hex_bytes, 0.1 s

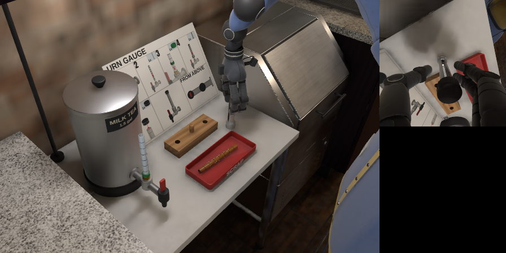R 141 785 1013, 3 100 -7, 29 -7 -95, 49, tips 0 -37 176, 15 35 178, -15 35 178. Camera 891, 0 66 75, 100 1 0

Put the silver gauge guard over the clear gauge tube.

8087FD860800800800AD4800800800800800800800800800
